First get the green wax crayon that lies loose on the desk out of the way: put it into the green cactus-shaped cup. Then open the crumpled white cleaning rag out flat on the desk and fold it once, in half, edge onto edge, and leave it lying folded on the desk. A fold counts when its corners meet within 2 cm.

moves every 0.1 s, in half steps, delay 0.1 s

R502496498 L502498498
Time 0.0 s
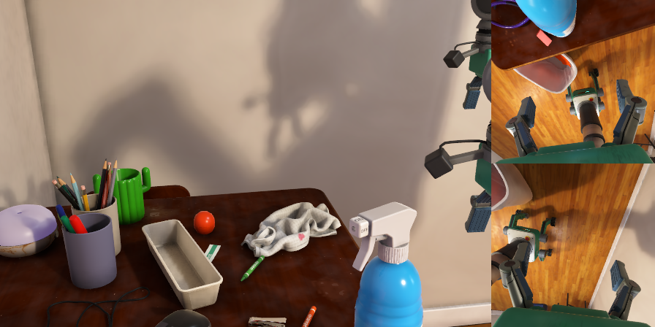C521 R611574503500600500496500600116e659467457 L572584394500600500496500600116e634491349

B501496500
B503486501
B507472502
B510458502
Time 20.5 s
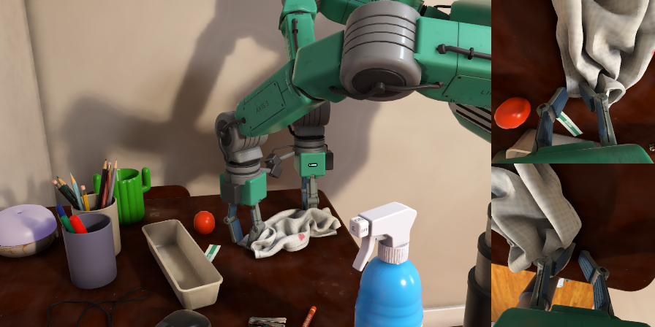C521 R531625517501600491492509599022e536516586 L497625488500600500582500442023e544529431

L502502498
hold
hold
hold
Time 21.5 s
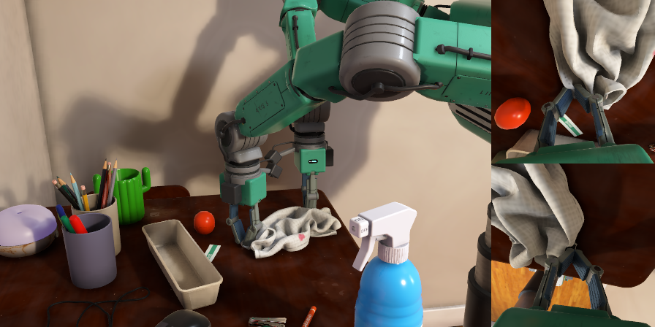C521 R531622517501600493491507599000e537514586 L496625488500600500582500442004e544529431

R499466512512500501500
hold
hold
R500498498
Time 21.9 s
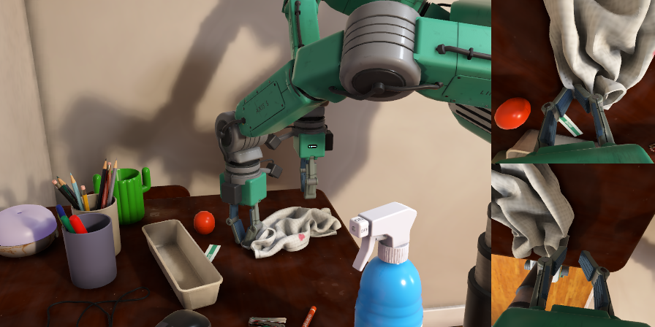C521 R531615520500600500491500600024e539509587 L497625488500600500582500442004e544529431

hold
hold
hold
R496498500500470500500
R492498499500440500500e495518510
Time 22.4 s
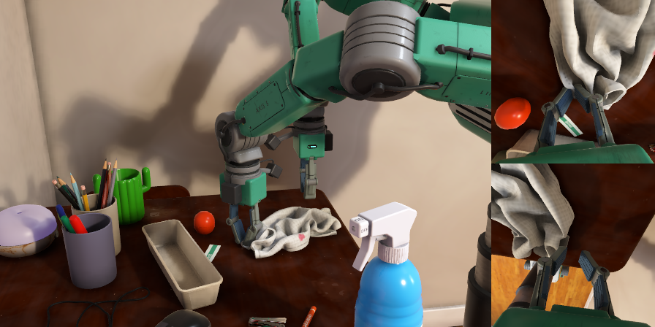C521 R531615520500600500491500600024e539509587 L497625488500600500582500442004e544529431

R490498499500428500500e493524509 L502502498
R490498497500428500500e493520509
R490498497500426502500e495518508
R492498497500430502500e496516506
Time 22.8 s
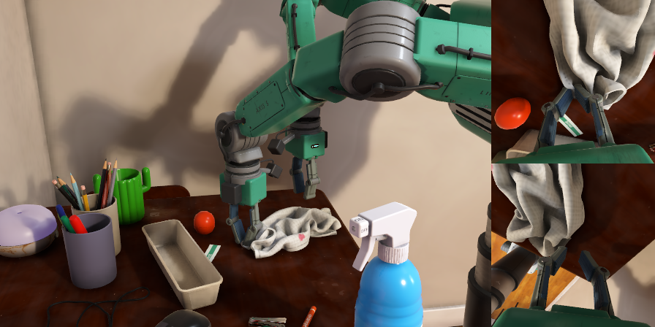C521 R528615520500600500447500585024e538512589 L497625488500600500582500442004e544529431

R496498500500456500500e498510504
hold
R500498498
hold
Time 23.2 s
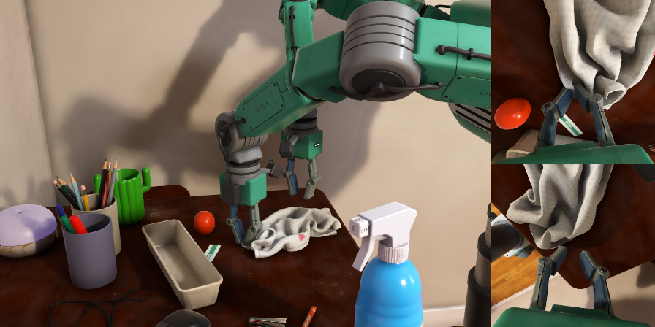C521 R527616520500600500422500563024e538514590 L497625488500600500582500442004e544529431

R502500498502496500503
R504514494502474500500
R505528488500456500500e485532487
R503536486500462500500
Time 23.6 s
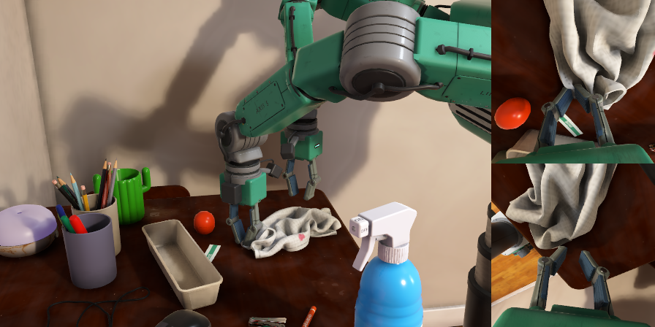C521 R527617520500600500418500557024e538514588 L497625488500600500582500442004e544529431

R503534490500478502500
R502528494
R502520496
hold
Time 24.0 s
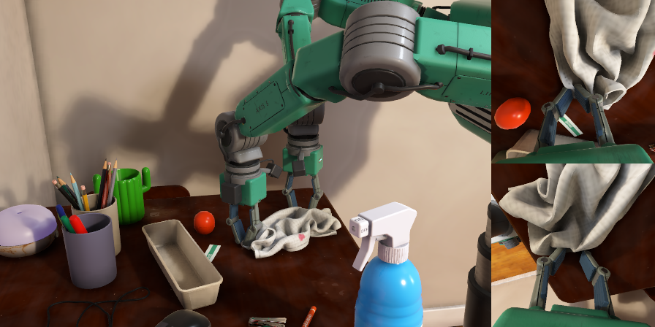C521 R528624518500600500408500540027e535520585 L496625488500600500582500442004e544529431

hold
R500502500
hold
R500502500500500500473
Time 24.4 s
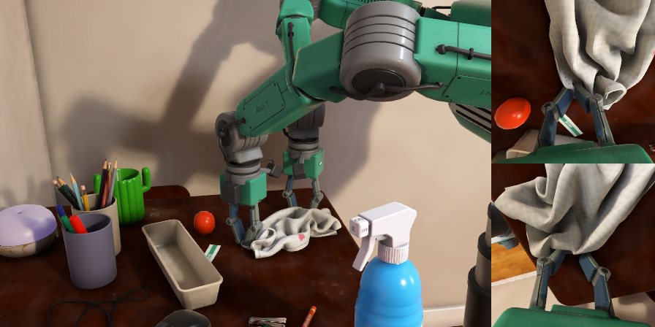C521 R528625518500600500408500540027e535520585 L497625488500600500582500442004e544529431

hold
hold
hold
R502502498
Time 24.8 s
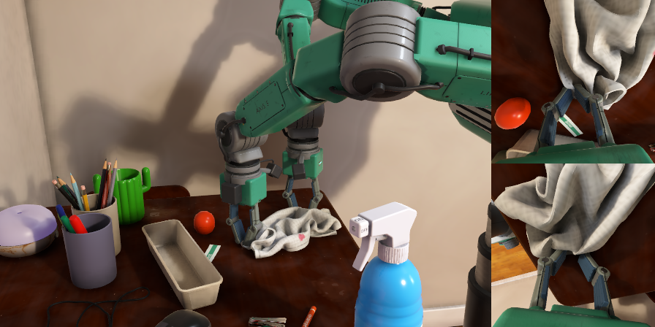C521 R527625518500600500408500540015e535520585 L497625488500600500582500442004e544529431

hold
R502502498
hold
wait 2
R506462501e509482513 L508462495502498500500
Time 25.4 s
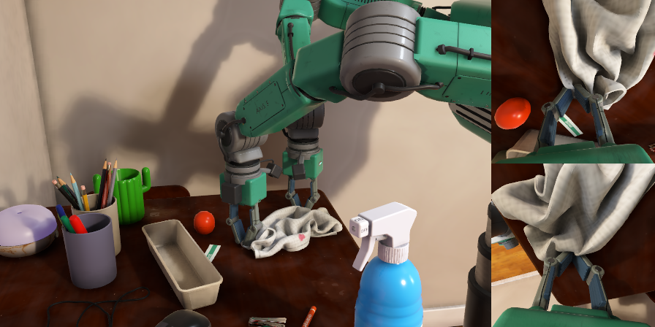C521 R527625518500600500408500540002e535520585 L497625488500600500582500442004e544529431

R510424501e518462524 L517422491502496500500
R516400501500498500500e526450530 L523396488500492500500
R520400504e528452528 L531400487500490498500
R520406506500496500500e530456529 L538406483500486498500
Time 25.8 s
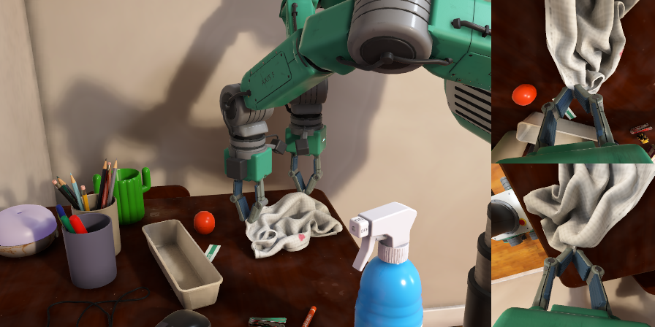C521 R529611518500600499408500539002e538513589 L500610487499600500584501445004e546519427

R519408508502496500500e530460529 L542408479500484498500
R523410508502496500500 L546410478500482500500
R523412508500496498500 L548410478500480500500
R523414508500496498500 L550412478500480498500e537442467
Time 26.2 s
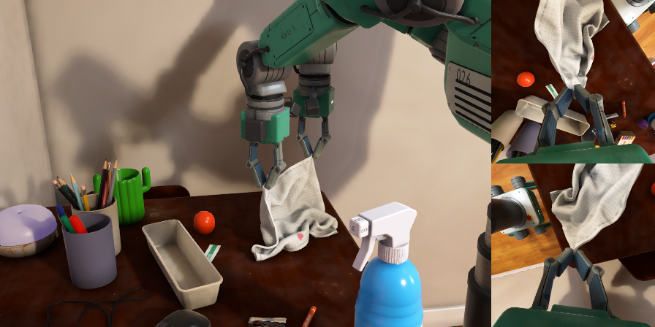C521 R533592520499600500407499537002e545503595 L508592483499600501590501456004e553504420

R521414508500496500500 L552414476500480498500e537446465
R524418506502494500500 L556418475498478498500e543446467
R526424506502494500500 L564422475500476498500
R528434506500494498500e523484518 L572432476500474498500
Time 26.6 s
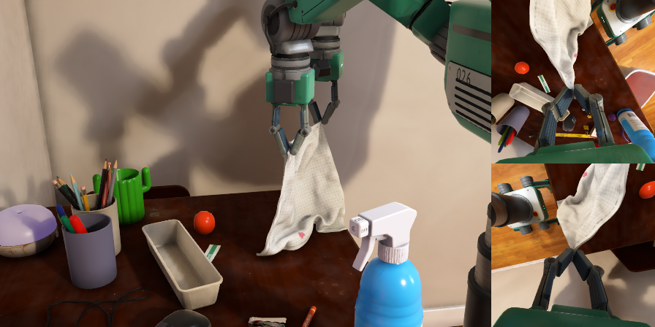C521 R538575522499600500406500533002e553496601 L519575478499600500595501470004e562490413

R528440506500494498500e519488518 L578438474500474498500
R530450505500494500500e517490513 L585448473498474498500
R532456503502494500500 L589454473498472498500
R536464501502494500500 L592464476500472498500
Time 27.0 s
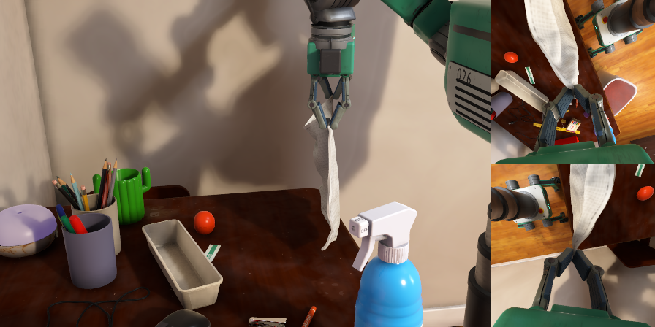C521 R544564523499600499404500529002e558492605 L535564473500600500599500488004e575478406

R542474500500494500500 L594474476500476498500
R549492494500494500500 L596492478500478498500
R549512492 L592512482500482500500e546480484
R541544491500496498500 L573544486500486500500
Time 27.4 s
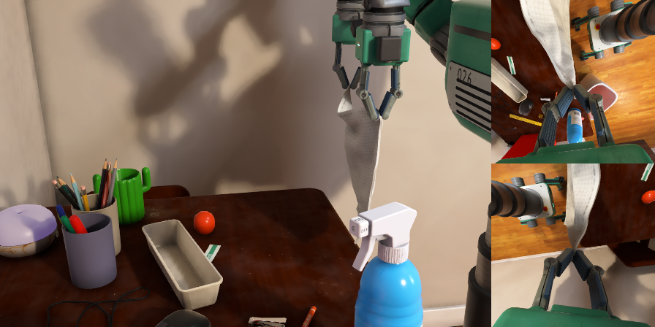C521 R552560523499600500403499525002e562489606 L555560468500600500600500505004e589470401

R529570494e473518484 L549570490500492498500
R514588497e464526479 L525588494500496498500
R504588500e464528477 L510588499
R502556500e475520486 L504556500
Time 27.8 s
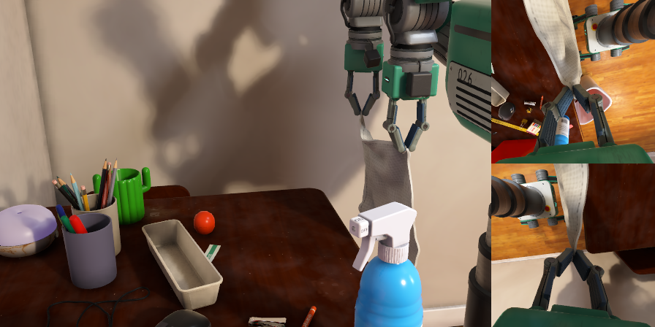C521 R557576522501600500403500524002e557491602 L563576466500600500599500511003e590469403

R504518500 L504518500
R506498499500500502500 L504498498
hold
hold
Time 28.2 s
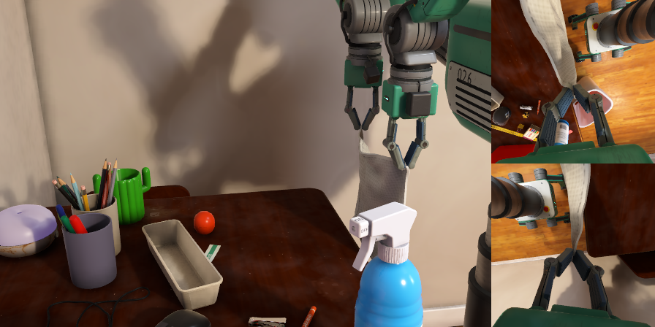C521 R558581522500600500403500524002e554493600 L564581467500600500599500510003e587469408

hold
hold
hold
hold
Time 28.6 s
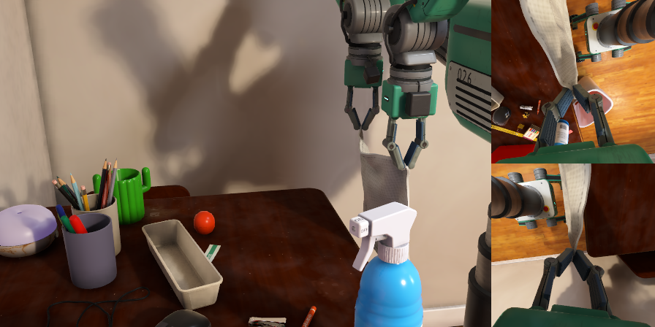C521 R557581522500600500403500524002e554493600 L563581467500600500599500510003e587469408

hold
hold
hold
hold
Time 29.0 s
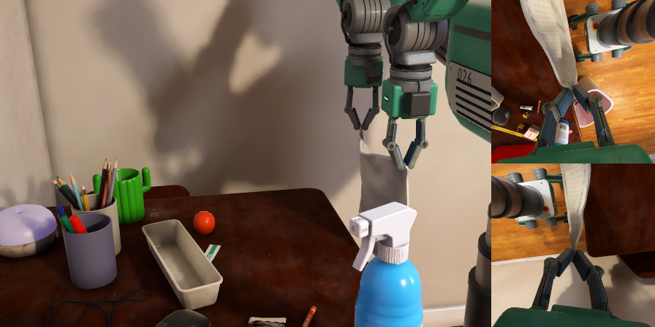C521 R557581522500600500403500524002e554493600 L563581467500600500599500510003e587469408

hold
hold
hold
hold
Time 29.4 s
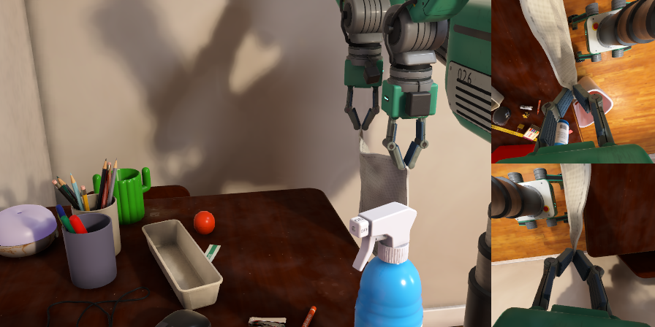C521 R557581522500600500403500524002e554493600 L563581466500600500599500510003e587469408

hold
hold
hold
hold
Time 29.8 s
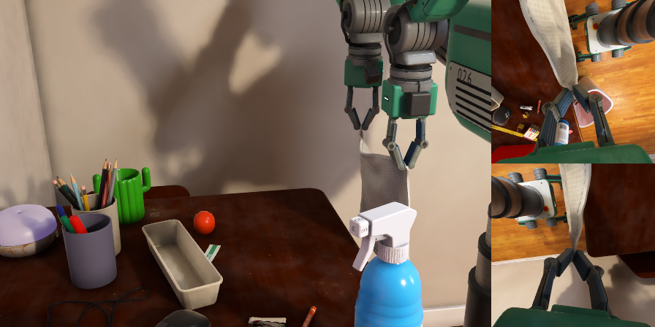C521 R557581522500600500403500524002e554493600 L563581466500600500599500510003e587469408

hold
hold
hold
hold
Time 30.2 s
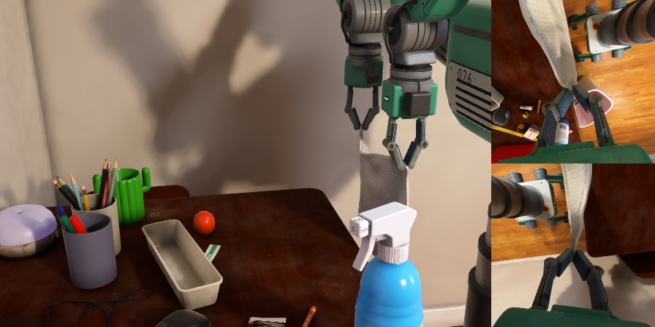C521 R557581522500600500403500524002e554493600 L563581466500600500599500510003e587469408

hold
hold
hold
hold
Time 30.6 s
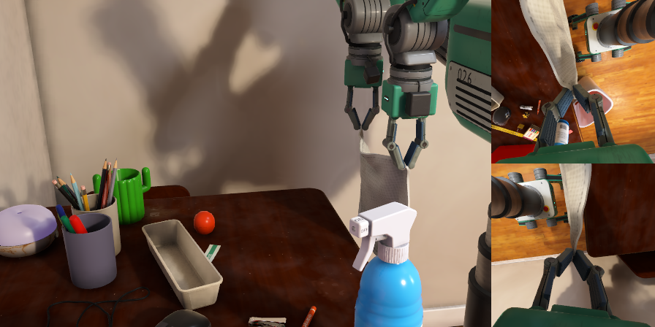C521 R557581522500600500403500524002e554493600 L563581466500600500599500510003e587469408

hold
hold
hold
hold
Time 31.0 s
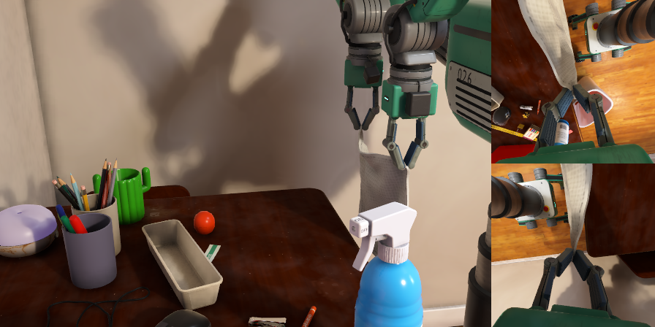C521 R557581522500600500403500524002e554493600 L563581466500600500599500510003e587469408

hold
hold
hold
hold
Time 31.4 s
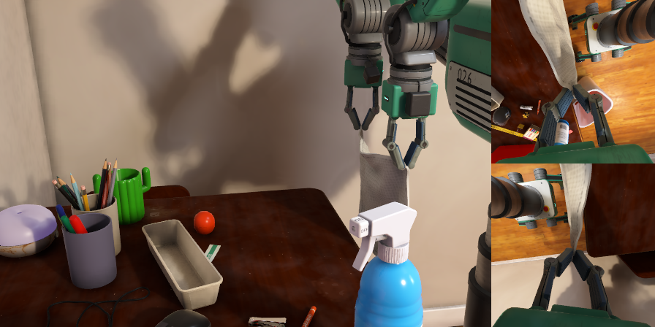C521 R557581522500600500403500524002e554493600 L563581466500600500599500510003e587469408

hold
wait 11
R472528500 L472528494
R444558499 L443558487
R428574498500502500500e459550487 L427574484
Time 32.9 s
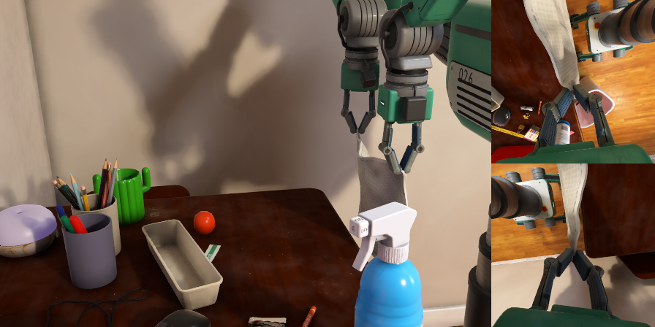C521 R554585522500600500403500524002e553494599 L560584466500600500599500510003e585470408

R428570498e463548487 L427572484
R432564496e465548487 L431566484500502502500
R428560494e467548485 L427560484
R422554493e469546483 L421554485
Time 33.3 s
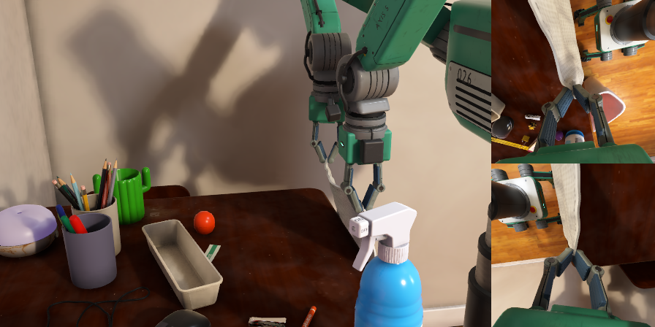C521 R539600522500600500403500525002e545504597 L544600463501600500600499510003e571481412

R418546493e473544482 L419548487
R418540491e474544478 L419542487
R419538489e476542476 L419538487
R417534489e476542474 L417534489
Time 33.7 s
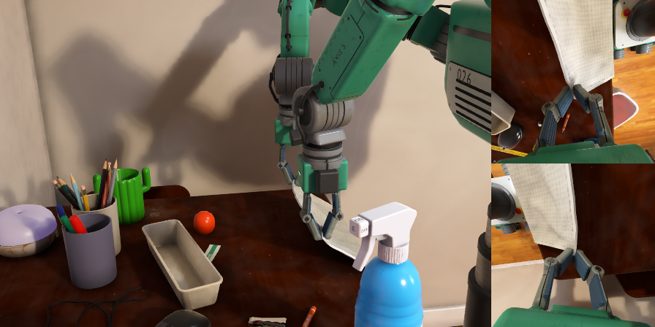C521 R521610521501600500403501525002e540513593 L527610461501600500600499510003e561493412

R417534489e476544472 L419534489
R421530489e478544472 L423532489
R429528490e480544470 L429530490
R437524491 L434524492
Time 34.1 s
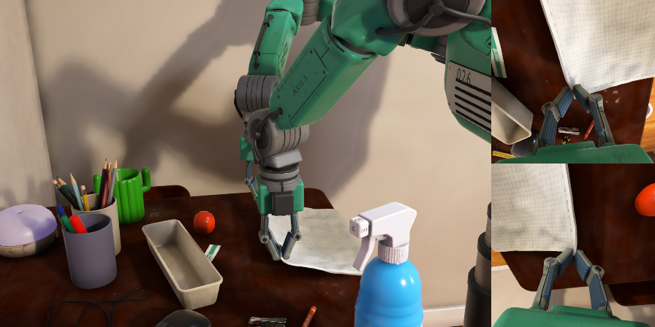C521 R504618519501600500403501525002e535521588 L510618459501600500600499510003e553505411

R440520493 L440520493
R444518493 L444518493
R450516494 L451518492
R468508495 L468510495
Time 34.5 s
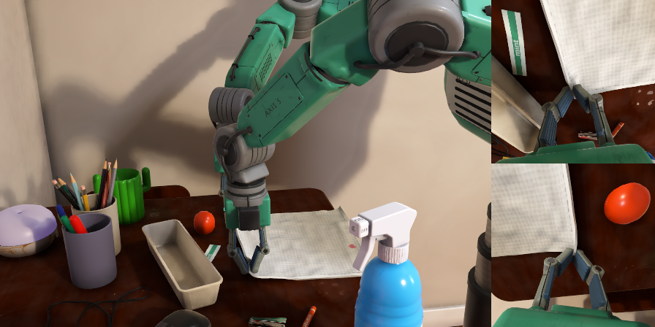C521 R491623517500600500403500525002e532528582 L497623457501600500600499510003e548515412

R490500497500502500520 L490502497500500502519
hold
R504496500500500502500
L502496500
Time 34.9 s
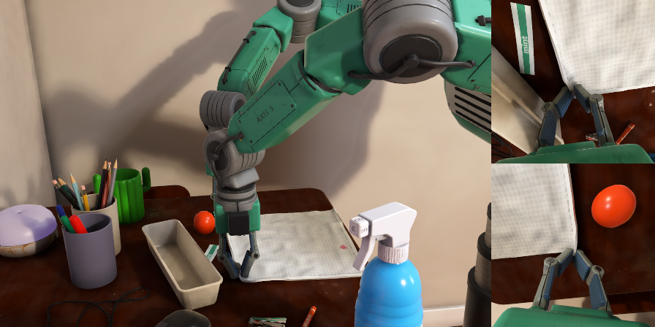C521 R488624517500600500403500526002e531530580 L494624457500600500600500510011e547519413

hold
hold
R502492498 L502494500
R498472498500498500500e500500500 L500474498
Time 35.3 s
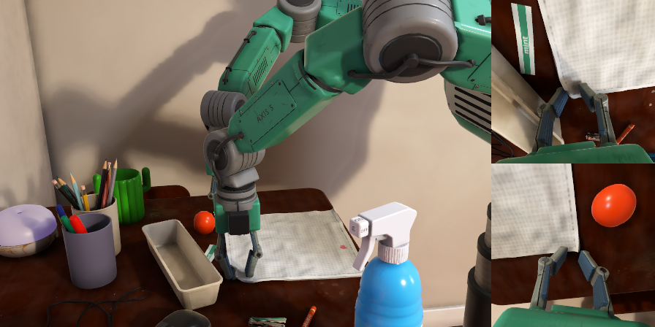C521 R488624517500600500403500525022e531530580 L494624457500600500600500510022e547519413

R496450500500494500503e502490504 L498450498
R494430501500480500500e505480508 L496430496500500500503
R494420503500464500503e507474509 L495420494500498500505
R492416503500454500500e507474507 L495416492
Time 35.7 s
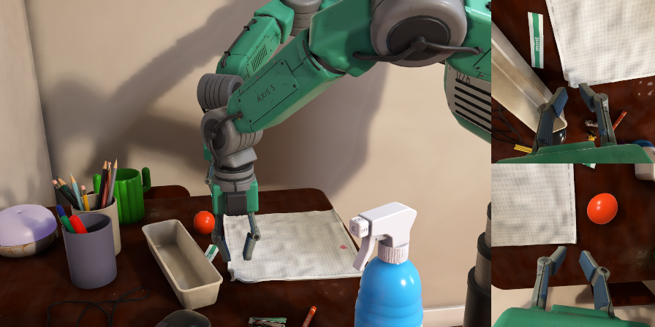C521 R487613517500600500401500515028e532527582 L493613457500600500600500510023e549514412

R492420503502454500500e508478505 L497420494
R496446502502470500500 L500448496
L500478498
L500496498
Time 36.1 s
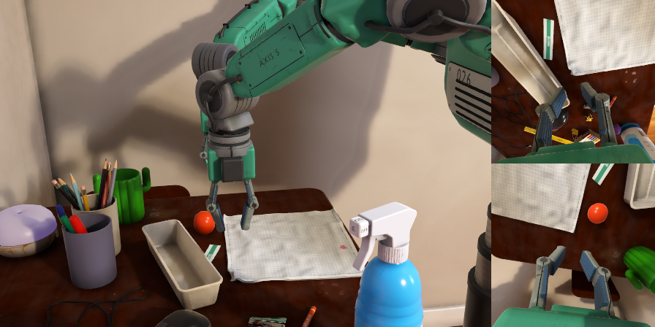C521 R485600518500600500401500489028e534521584 L492600456500600500599500510027e552507410

hold
R502498500500500500500
R504496500
hold
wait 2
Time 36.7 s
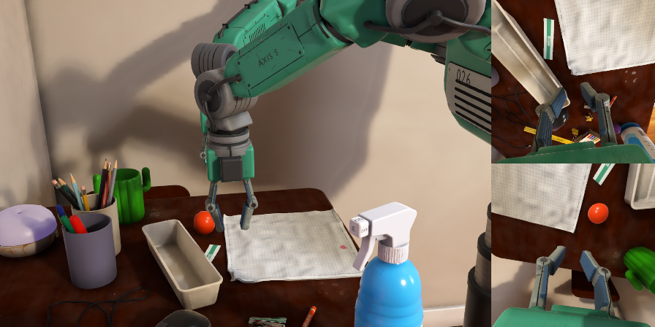C521 R485600518500600500401500489028e534521584 L492601455500600500599500510027e553507410

R505526492500502500500 L501528508
R507556485500504500497 L501556516500502500497
R508574479 L498574520500504500500e472558518
R508572479500504500500 L498570518e474556518
